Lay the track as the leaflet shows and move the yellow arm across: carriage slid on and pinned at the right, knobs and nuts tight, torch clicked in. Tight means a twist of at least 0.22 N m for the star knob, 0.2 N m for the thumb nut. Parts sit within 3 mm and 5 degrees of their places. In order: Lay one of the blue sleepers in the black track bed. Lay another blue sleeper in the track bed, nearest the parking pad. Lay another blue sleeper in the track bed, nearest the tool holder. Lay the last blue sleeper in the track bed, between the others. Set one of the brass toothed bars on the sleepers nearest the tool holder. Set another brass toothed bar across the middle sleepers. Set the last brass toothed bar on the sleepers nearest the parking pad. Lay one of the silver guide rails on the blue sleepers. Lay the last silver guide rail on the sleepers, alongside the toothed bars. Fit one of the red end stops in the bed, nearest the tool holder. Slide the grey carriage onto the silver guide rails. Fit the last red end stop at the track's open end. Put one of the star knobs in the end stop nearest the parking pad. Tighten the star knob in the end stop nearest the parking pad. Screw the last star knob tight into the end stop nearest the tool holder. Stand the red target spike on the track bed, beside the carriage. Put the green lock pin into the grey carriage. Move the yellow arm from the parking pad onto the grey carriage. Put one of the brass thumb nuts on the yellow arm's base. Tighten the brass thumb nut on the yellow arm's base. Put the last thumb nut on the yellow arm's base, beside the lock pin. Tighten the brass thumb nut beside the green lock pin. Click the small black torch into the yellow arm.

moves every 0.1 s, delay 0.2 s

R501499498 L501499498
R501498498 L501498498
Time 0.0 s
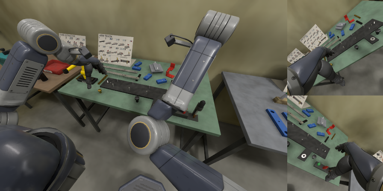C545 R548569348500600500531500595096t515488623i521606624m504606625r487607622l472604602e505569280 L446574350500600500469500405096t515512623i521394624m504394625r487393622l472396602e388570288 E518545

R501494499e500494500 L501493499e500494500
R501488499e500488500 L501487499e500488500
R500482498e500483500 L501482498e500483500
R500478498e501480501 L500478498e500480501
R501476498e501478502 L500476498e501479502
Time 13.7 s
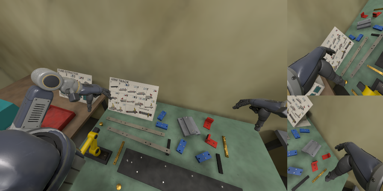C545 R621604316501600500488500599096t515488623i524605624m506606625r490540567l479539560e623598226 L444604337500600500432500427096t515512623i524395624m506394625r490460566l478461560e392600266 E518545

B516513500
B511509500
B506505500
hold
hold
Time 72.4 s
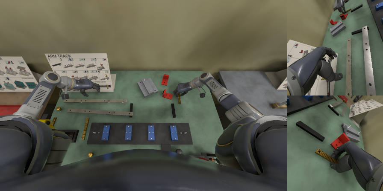C562 R574684347500600501400500506016t515531625i524561625m506564625r490540566l479539560e603603279 L414655336500600500413500450062t515492624i524415625m507415625r490460566l479461559e386597249 E500562

Rt501512496i499491498m500494498r500500497l500500497
Rt501514496m500494498
Rr500500497
R500500498i499493498r500500497l501501498
R500496498l501501498
R500490498r500500497l501501498
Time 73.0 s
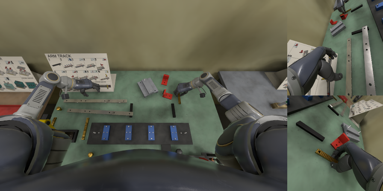C562 R574684346500600501400500506012t515533624i524559625m506560624r490540563l479539557e603603278 L414655336500600500413500450062t515492624i524415625m507415625r490460566l479461559e385597249 E500562

R501482499t502513496m499495498r500500497l500500498
R501480499e509490499
R500486499i498492498r500501497l500500498e506492501
R500494499
hold
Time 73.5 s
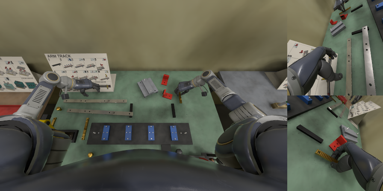C562 R573679346500600501400500506011t515533624i524559625m506560625r490540559l479540554e606601277 L414655335500600500413500450062t515492624i524415625m507415625r490460566l479461559e385597249 E500562

Ri499492497r499501499l500501499
hold
hold
R500487499r500501499l500501499
R500475499
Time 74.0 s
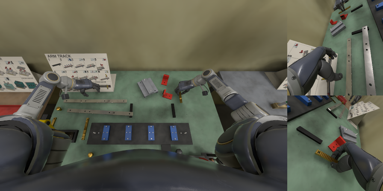C562 R573678346500600501400500506011t515533624i524559626m506560625r490541557l479541552e607600276 L414655335500600500413500450062t515492624i524415625m507415625r490460566l479461559e385597249 E500562

R500470499
R500472498
R500483499
hold
hold
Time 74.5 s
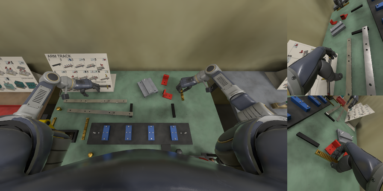C562 R573666346500600501400500506011t515533624i524559626m506560625r490542556l478542551e610597274 L414655335500600500413500450062t515492624i524415625m507415625r490460566l479461559e385597249 E500562

R500499499
hold
B497504500
B493512500
B488521500
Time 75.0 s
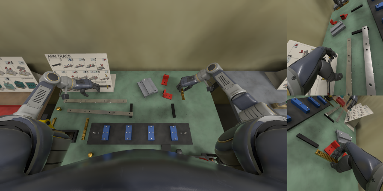C562 R573665346500600501400500506011t515533624i524559626m506560625r490542556l478542551e611596274 L414655335500600500413500450062t515492624i524415625m507415625r490460566l479461559e385597249 E500562

B482529500
B477536500
B474543500
B471548501
B468552501
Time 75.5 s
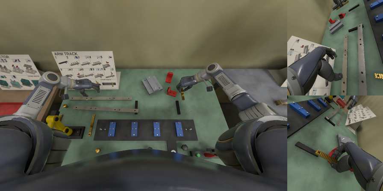C563 R573665346500600500400500506011t515533624i524559626m506560625r490542556l478542551e610596273 L413655335500600500413500450062t515492624i524415625m507415625r490460566l479461559e384597248 E500562

B466554500
B465556500
B465557500
B466556500
B467554500
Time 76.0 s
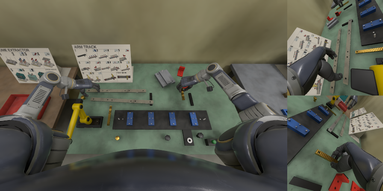C562 R573665346500600501400500506011t515533624i524559626m506560625r490542556l478542551e611596274 L414655335500600500413500450062t515492624i524415625m507415625r490460566l479461559e385597249 E500562

B469551501
B472546501
B476540500
B480533500
Rt503512496i498491497r500501500 B484526500
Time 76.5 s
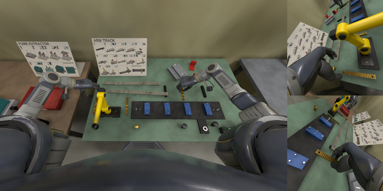C562 R574665346500600501400500506011t515533624i524559626m506560625r490542556l478542551e612596275 L414655336500600500413501450062t515492624i524415625m507415625r490460566l479461559e386597250 E500562

B489518500
B494509500
hold
hold
hold
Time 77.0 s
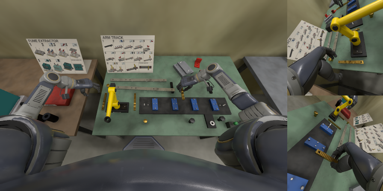C562 R574665347500600501400500506011t515533624i524559626m506560624r490543556l478542551e612596275 L415655336501600500413501450062t515492624i524415625m507415625r490460566l479461559e387597250 E500562

hold
hold
hold
hold
hold
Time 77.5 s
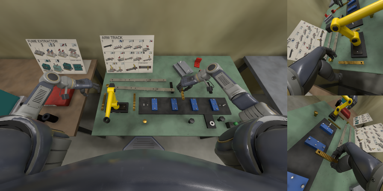C562 R573665346500600501400500506011t515533624i523559626m506560624r490543556l478542551e610596274 L414655335500600500413500450062t515492624i524415625m507415625r490460566l479461559e385597249 E500562

hold
R508499495500508500500
R516499491500516501500
R519499489500519501500
R518499489500518501500
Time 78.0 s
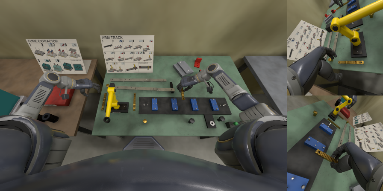C562 R574665346500600501400500508011t515533624i523559626m506560624r490543556l478542551e611597272 L414655335500600500413500450062t515492624i524415625m507415625r490460566l479461559e385597249 E500562

R518499490500518501500e506503473
R518499490500519501500
R518499490500519501500
R518500490500518501500
R518499490500518500500
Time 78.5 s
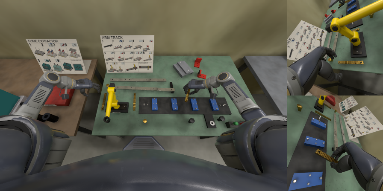C562 R585665340498600501411498545011t515533624i523559626m506560624r490543556l478542551e615600256 L414655336500600500413500450062t515492624i524415625m507415625r490460566l479461559e385597249 E500562

R518499490500518501500e499502477
R518499490500518501500e499501477
R518499490500519500500e498502478
R517499490500519501500e496503479
R518499490500518501500e495502480
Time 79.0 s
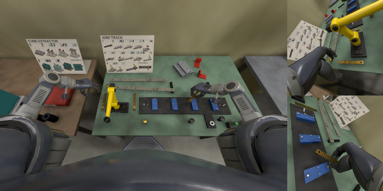C562 R595665336497600501432497573011t515533624i523559626m506560624r490543556l478542551e614602242 L414655336500600500413500450062t515492624i524415625m507415625r490460566l479461559e385597249 E500562

R518500490500518501500e495502481
R518500490500518501500
R518499490500518500500
R518499490500518500500
R518499490500519501500t501512496m500496498
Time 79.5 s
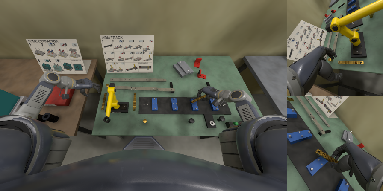C562 R605666331496600502462496593011t515533624i523559626m506560624r490543556l478542551e611604230 L414655336500600500413500450062t515492624i524415625m507415625r490460566l479461559e385597249 E500562

R517500490500518501500e499496487
R515504491499516501500e512481491
R514508492499514500500e516477495
R509512495500508500500e508489499
R503514498500503500500e500501502
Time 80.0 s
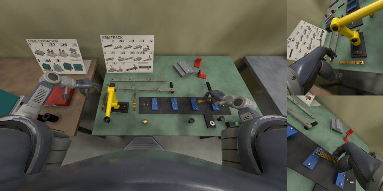C562 R614667326495600503496496600011t514533624i523558625m506560624r490543556l478542551e611601223 L414655336500600500413500450062t515492624i524415625m507415625r490460566l479461559e385597250 E500562

R499509499e498503502
hold
hold
hold
hold
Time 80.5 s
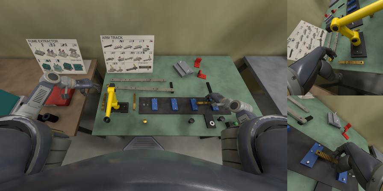C562 R617672325496600503503497600011t514533624i523558625m506560624r490543556l478542551e612600223 L414655336500600500413500450062t515492624i524415625m507415625r490460566l479461559e385597249 E500562

R500501499501501500500e502499501
R499503499t503512497e503497501
R499503499500501500500e503496502
R499504499500501500500e504496503
R499506499e504496503
R499507498e504496504
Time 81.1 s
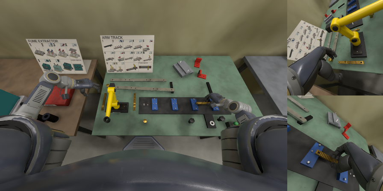C562 R616673325496600504504496600011t515532624i523558625m506560624r490543556l478542551e613598223 L414655336500600500413500450062t515492624i524415625m507415625r490460566l479461559e385597250 E500562

R500504499e505494504
Re505494504
hold
R500500499
hold
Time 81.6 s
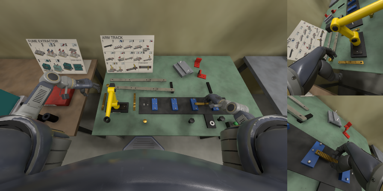C562 R616676325496600504505496600011t515532624i523558626m506560624r490543556l478542551e615596225 L414655336500600500413500450062t515492624i524415625m507415625r490460566l479461559e385597250 E500562

hold
Rt501506498i499495498m500498499
Rt500499500i500499500m500499500
Rt500498500i500502500m500502500
Rt500497500i500503500m500503500
Rt500497500i500504500m500504500
R500500499t500493500i500510500m500508500r500499502l500499501
Rm500507501r500500504l501498505
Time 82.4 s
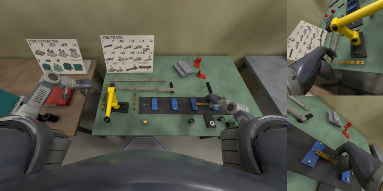C562 R616676325496600504505496600016t515530624i523560626m506561624r490543556l478542551e616596225 L414655336500600500413500450062t515492624i524415625m507415625r490460566l479461559e385597250 E500562

Rr500499503l500498503
Rr500498506l501498505
Rm500501500r500498505l500500503
R499493499r500500504e505493501
R497482499500499500500r500500502l500500502e511481501
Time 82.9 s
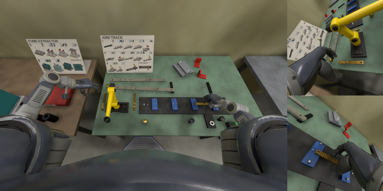C562 R616676325496600504505496600031t515523624i524570626m506569625r490542560l478540555e615596225 L414655336500600500413500450062t515492624i524415625m507415625r490460566l479461559e385597250 E500562

R486480500500494500500r500500502l501499502e512479503
R466488502500488500500e507489506
R453496502500484499500e504498509
R449498502501482499500
R449499502500482500500
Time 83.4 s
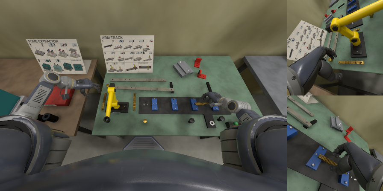C562 R609670325495600504496496600032t515523624i524570626m506570625r490540565l479539559e619589226 L414655336500600500413500450062t515492624i524415625m507415625r490460566l479461559e385597250 E500562

R449499502500482500500
R450499502500482500500
R450499502500482499500
R449499502500482499500
R449499502500482500500e496510528
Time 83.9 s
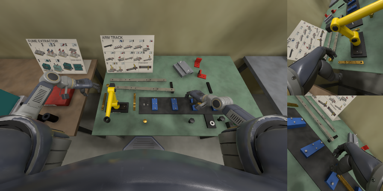C562 R583669327496600503466496594032t515523624i524570626m506570625r490540566l479539559e621591235 L414655336500600500413500450062t515492624i524415625m507415625r490460566l479461559e385597250 E500562

R450499503501482500500
R450499502500482500500
R450499502500483499500
R450499502500483499500
R450499502500482500500
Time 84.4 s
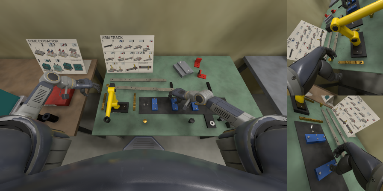C562 R553669329497600501433497574032t515523624i524570626m506570625r490540566l479539559e619595251 L414655336500600500413500450062t515492624i524415625m507415625r490460566l479461559e385597249 E500562

R450499502501482500500
R450499502501482500500e478502544
R450499502500482500500e475500545
R450498502500483500500e470501543
R450499502501483500500e466501540
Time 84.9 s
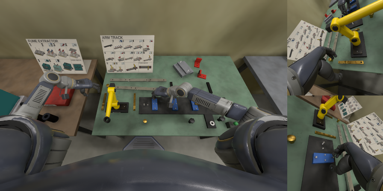C562 R525669330498600500412498547032t515523624i524570626m506570625r490540566l479539559e609599274 L414655336500600500413500450062t515492624i524415625m507415625r490460566l479461559e385597249 E500562

R450499502501482500500
R450499502501482500500
R454501501500483500500
R459506501500486500500
R472511500501490500500
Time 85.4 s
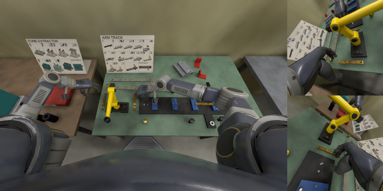C562 R497669332499600500401499514032t515523624i524570626m506570625r490540566l479539559e590599296 L414655336500600500413500450062t515492624i524415625m507415625r490460566l479461559e386597249 E500562

R488517499e482505504
R499515500
R502507499
R502501499
hold
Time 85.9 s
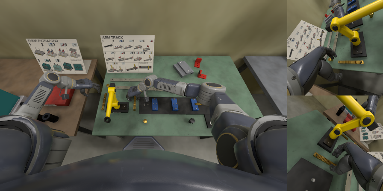C562 R484676333500600500400500499032t515523624i524570626m506570625r490540566l479539559e576601302 L414655335500600500413500450062t515492624i524415625m507415625r490460566l479461559e386597249 E500562

R501500499
hold
hold
hold
hold
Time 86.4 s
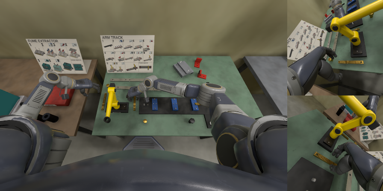C562 R484676333500600500400500499032t515523624i524570626m506570625r490540566l479539559e576601301 L414655335500600500413500450062t515492624i524415625m507415625r490460566l479461559e386597249 E500562

R501508500t500498500i500502500m500502500
R501516500500499500500
R501519499m500502500
R501518499
R502511499
hold
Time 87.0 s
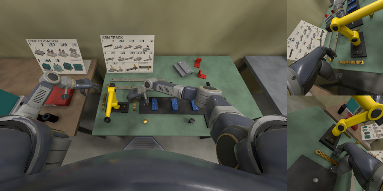C562 R484683333500600500400500498036t514521624i524572626m506572625r490540566l479539559e573604300 L414655335500600500413500450062t515492624i524415625m507415625r490460566l479461559e386597249 E500562

Rt501500500
hold
Rt501504500i500495500m500496500
hold
Ri500494500m500495500
Rt500504500i500494499m500495500
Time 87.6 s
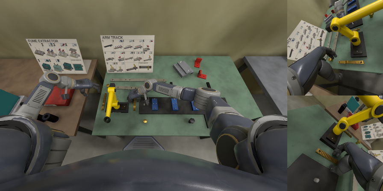C562 R484685333499600500400499498035t515522624i524572626m506572625r490540566l479539559e572606299 L414655336500600500413500450062t515492624i524415625m507415625r490460566l479461559e386597249 E500562

R501501499500500499500i500494499m500495500
Rt500503500i500494500m500495500
R501501499t500504500m500495500
Ri500496500m500495500
Rt500504500i500494500m500495500
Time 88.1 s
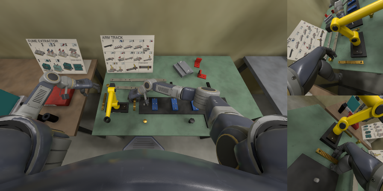C562 R484685333500600500400500499022t515526624i524563625m506564625r490540566l479539559e572605300 L414655336500600500413500450062t515492624i524415625m507415625r490460566l479461559e386597249 E500562

Rt500504500m500501500
Rt500505500i500495500m500502500
Rt500502499i500498499m500498499
Rt500507498i499495498m500494498r500500499l500500499
Rt501512496i498493497m500492497r500500497l500500497
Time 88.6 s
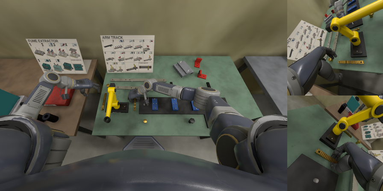C562 R484684333500600500400500499015t515530625i524559626m506561625r490540566l479539559e572605300 L414655336500600500413500450062t515492624i524415625m507415625r490460566l479461559e386597249 E500562

Rt501514496i498492497m500493498
Rr500500497
R502500499r500500497l501501498
R502495499l501501498
R502489499m499494497r500500497l501501498
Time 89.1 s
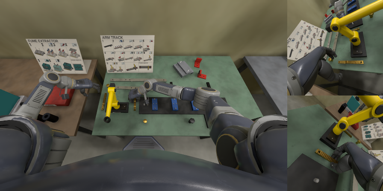C562 R484685333500600500400500499011t515531624i523558625m507558625r490540562l479539556e572606300 L414655336500600500413500450062t515492624i524415625m507415625r490460566l479461559e386597249 E500562

R501482499r500500497l500500498e506491506
R500480498e506489507
R501486499r500501497l500500498
hold
hold
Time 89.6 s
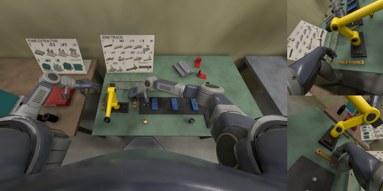C562 R484678333500600500400500498011t515531624i523558625m506558625r490540559l479540553e575602301 L414655335500600500413500450062t515492624i524415625m507415625r490460566l479461559e386597249 E500562

R500499499r499501499l500501499
R503498499500501500500
R517495499500508500500
R533491499500515500500r500502499l500501499
R541489498500518501500e541495482
R542489498500519501500
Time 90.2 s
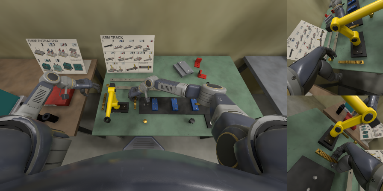C562 R486677333500600499400500501011t515531624i523558625m506558625r490542556l478541551e578602300 L414655335500600500413500450062t515492624i524415625m507415625r490460566l479461559e386597249 E500562

R541490498500519500500
R541490498500519499500
R541490499500519500500
R541490499500519500500e526499468
R541490498500519500500
